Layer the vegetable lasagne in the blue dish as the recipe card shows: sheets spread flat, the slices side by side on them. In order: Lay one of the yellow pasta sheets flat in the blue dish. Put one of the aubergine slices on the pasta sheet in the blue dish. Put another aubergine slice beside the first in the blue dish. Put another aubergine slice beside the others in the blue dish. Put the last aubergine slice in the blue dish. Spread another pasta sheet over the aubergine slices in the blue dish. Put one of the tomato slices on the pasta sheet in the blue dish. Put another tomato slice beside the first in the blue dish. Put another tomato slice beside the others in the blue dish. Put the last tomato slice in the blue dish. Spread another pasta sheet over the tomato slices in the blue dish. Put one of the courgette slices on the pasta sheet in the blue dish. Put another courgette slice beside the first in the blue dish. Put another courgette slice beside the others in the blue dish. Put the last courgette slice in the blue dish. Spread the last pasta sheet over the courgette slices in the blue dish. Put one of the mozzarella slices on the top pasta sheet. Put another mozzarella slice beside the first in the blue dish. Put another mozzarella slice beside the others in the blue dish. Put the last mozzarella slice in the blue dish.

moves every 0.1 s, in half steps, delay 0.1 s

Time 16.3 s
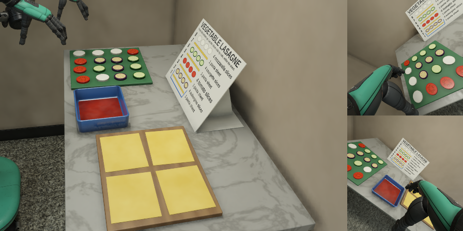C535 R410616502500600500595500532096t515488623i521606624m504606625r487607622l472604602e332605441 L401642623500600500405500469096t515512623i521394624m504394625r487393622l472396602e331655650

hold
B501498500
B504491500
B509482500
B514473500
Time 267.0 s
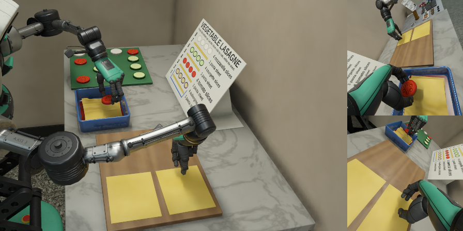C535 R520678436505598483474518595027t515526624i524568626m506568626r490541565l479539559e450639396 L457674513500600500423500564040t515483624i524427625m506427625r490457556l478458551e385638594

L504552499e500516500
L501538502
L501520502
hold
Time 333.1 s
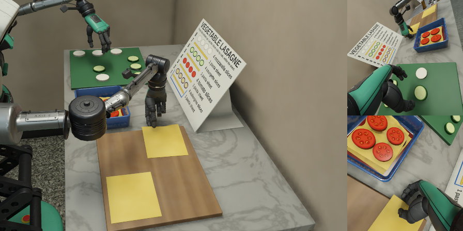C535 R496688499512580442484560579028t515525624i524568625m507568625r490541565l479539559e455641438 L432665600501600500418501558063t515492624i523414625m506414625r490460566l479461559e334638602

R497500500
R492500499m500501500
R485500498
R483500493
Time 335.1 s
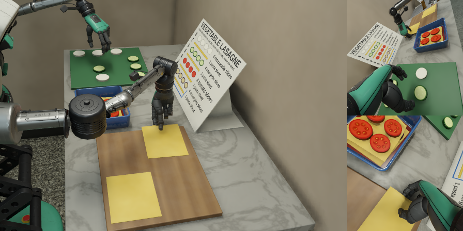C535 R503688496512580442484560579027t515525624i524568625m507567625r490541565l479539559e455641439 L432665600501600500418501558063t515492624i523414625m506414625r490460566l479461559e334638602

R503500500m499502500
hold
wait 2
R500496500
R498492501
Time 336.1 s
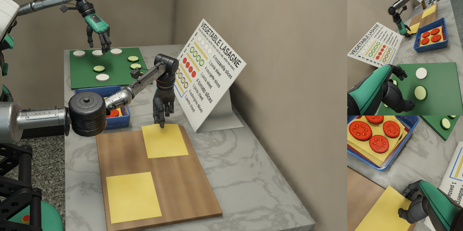C535 R503686497512580442484560579028t515526624i524568625m507569625r490541565l479539559e454640441 L432665600501600500418501558063t515492624i523414625m506414625r490460566l479461559e334638602

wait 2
R498498501t500505500i500496500m500495500
R498498504
R500498506i500496500m500495500
R500498506t500504500i500496500m500495500
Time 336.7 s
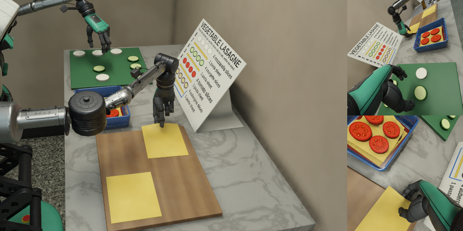C535 R503686497512580442484560579021t515529624i524565625m507565625r490541565l479539559e454639441 L432665600501600500418501558063t515492624i523414625m506414625r490460566l479461559e334638602

R500498506t500504500i500496500m500495500
R498498504t500504500i500496500m500495500
Rt500504500i500496500m500495500
R498498501t500504500i500496500m500494500
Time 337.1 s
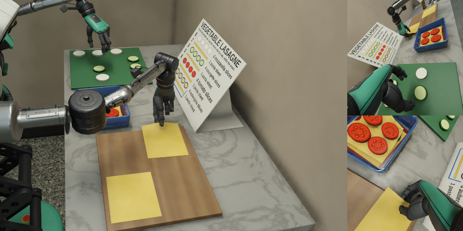C535 R503686498512580442484560579010t515534624i524560625m507558626r490541565l479539559e454639443 L432665600501600500418501558063t515492624i523414625m506414625r490460566l479461559e334638602

Rt500504500i500496500m500494500
R500498500t500504500i500495500m500494500
Rt500504500i500495500m500494500
Rt500505500i500495500m500495499
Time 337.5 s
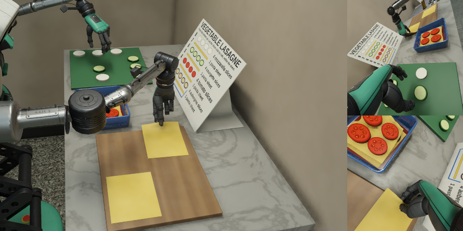C535 R503685498512580442484560579001t515538624i524556625m507552626r490541565l479539559e454639443 L432665600501600500418501558063t515492624i523414625m506414625r490460566l479461559e334638602

Rt500506500i500495500
Rt500508499i500495499
Rt500508498i499497499m499494498
Rt501519493i497492497m498489495r500500498l500500498
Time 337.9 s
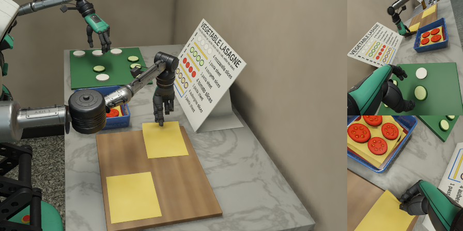C535 R503685498512580442484560579000t515539626i524551626m507551627r490541565l479539559e454639443 L432665600501600500418501558063t515492624i523414625m506414625r490460566l479461559e334638602

Rt503529487i496487495m497484491r500500497l501500497
Rt503532484i496485493m497483489
Rr500500497l501501497
Rt503531485r500500497
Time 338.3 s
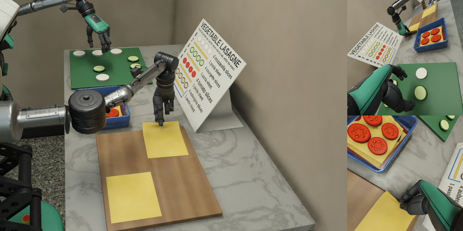C535 R503685498512580442484560579000t515541625i525549625m507549627r490541563l479539557e454639443 L432665600501600500418501558063t515492624i523414625m506414625r490460566l479461559e334638602

Ri495487494l500500498
Rr500501497l500500498
R499494498l500500498
R499486496503500500500r500501497l500501498
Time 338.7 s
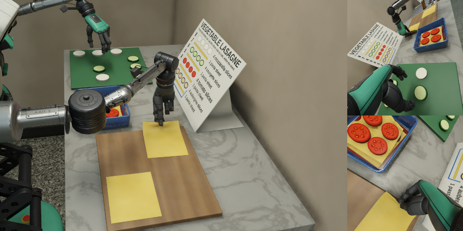C535 R503685498512580442484560579000t515542625i526548625m507549626r490541560l479540554e454639443 L432665600501600500418501558063t515492624i523414625m506414625r490460566l479461559e334638602

R499472493507500502500i493489495
R499460490510500502500r500501498l500501499
R502450485513500502500i495488494l500501499
R507444478514500504500i498486494r500501499
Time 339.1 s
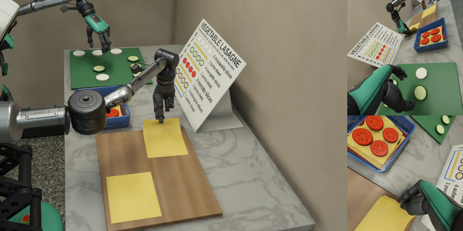C535 R503681497512583445483556581000t515542625i521549625m506549626r490542557l479541552e455638440 L432665600501600500418501558063t515492624i523414625m506414625r490460566l479461559e334638602

R507438475514500504500
R505436475514500504500i494488494
R502434475513500502500i494489495
R502434477511500504500e500470479
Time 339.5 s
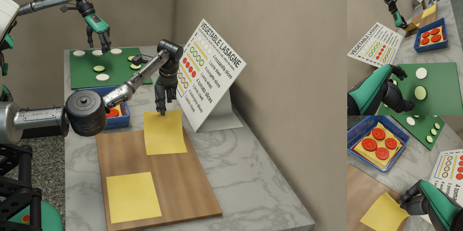C535 R504668493510588454482547587000t515542625i526548625m507550626r490543556l478541551e455633432 L432665600501600500418501558063t515492624i523414625m506414625r490460566l479461559e334638602

R501432480507500502500
R500434484504500502500
R492436488504500502500
R482440489504500502500
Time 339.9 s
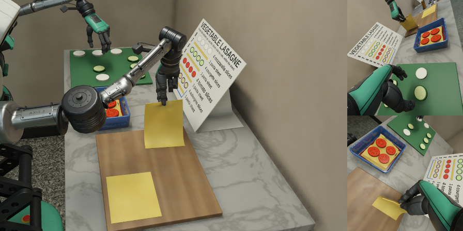C535 R505656489509591459481542589000t515542625i525548625m507550626r490543556l478541551e455628431 L432665600501600500418501558063t515492624i523414625m506414625r490460566l479461559e334639602

R468448494
R453460498500498500500
R442472503500496500500
R438478501
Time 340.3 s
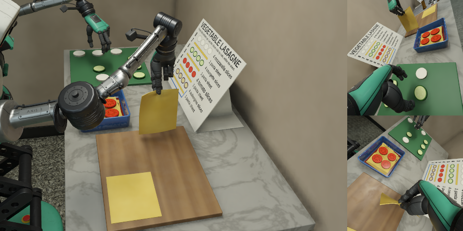C535 R499646488509591460481541589000t515542625i525548625m507550626r490543556l478541551e455625428 L432665600501600500418501558063t515492624i523414625m506414625r490460566l479461559e334639602

R435484501500496500500e497490466
R434488497e494482463
R432490495498498501500e494486463
R431496494498498501500
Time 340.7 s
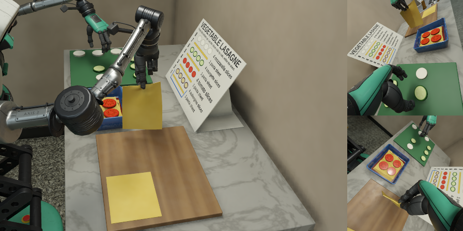C535 R486642488511591461479541589000t515542625i525548625m507550626r490543556l478541551e454623421 L432664600501600500418501558063t515492624i523414625m506414625r490460566l479461559e334638602

R435502496498496501500
R438498496
R435506493498498501500
R435508493498498501500
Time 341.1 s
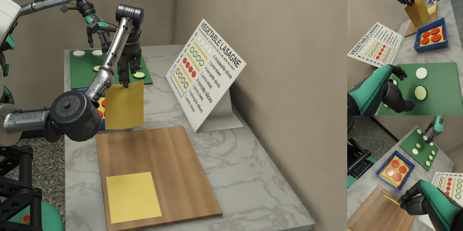C535 R473642487512591460477542588000t515542625i525548625m507550626r490543556l478541551e454624415 L432665600501600500418501558063t515492624i523414625m506414625r490460566l479461559e334639603

R444512496
R453518501500498503500
R464520502e498504489
R474516501
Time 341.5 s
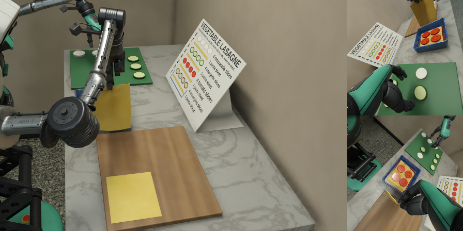C535 R461644486512591460475542587000t515542625i525548625m507550626r490543556l478541551e454626412 L432665600501600500418501558063t515492624i523414625m506414625r490460566l479461559e334639602

R484508500
hold
hold
hold
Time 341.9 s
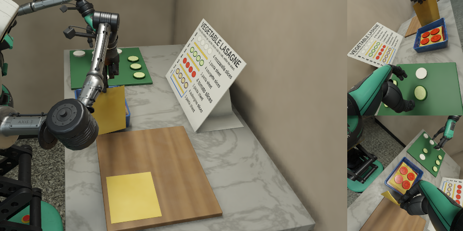C535 R457647487511591459475542587000t515542625i525548625m507550626r490543556l478541551e453626411 L432665600501600500418501558063t515492624i523414625m506414625r490460566l479461559e334638602

hold
hold
R499500498
hold
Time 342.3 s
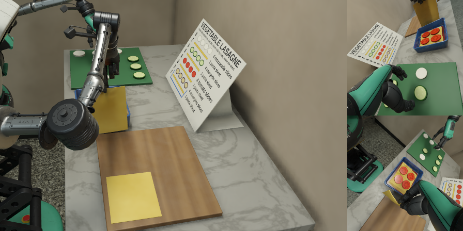C535 R458647487511591459475542587000t515542625i525548625m507550626r490543556l478541551e453626411 L432665600501600500418501558063t515492624i523414625m506414625r490460566l479461559e334638602

hold
hold
hold
hold
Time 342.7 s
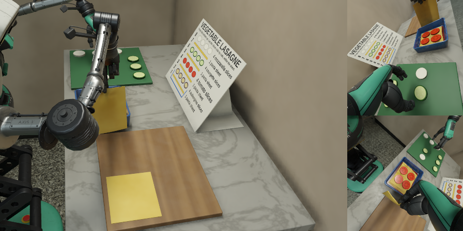C535 R458647487511591459475542587000t515542625i525548625m507550626r490543556l478541551e453626410 L432665600501600500418501558063t515492624i523414625m506414625r490460566l479461559e334638602

hold
hold
hold
hold
